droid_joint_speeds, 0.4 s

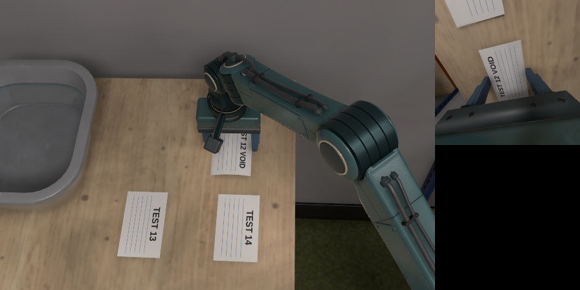R joints 5 49 75 0 56 40, 569 -48 12, 0 0 -100, 71 71 0, 75. Camera 101 293 977, 43 -28 -86, -65 -75 -8

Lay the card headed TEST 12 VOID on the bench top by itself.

[0.02, -0.01, -0.09, 0.00, 0.11, -0.02, 0.34]
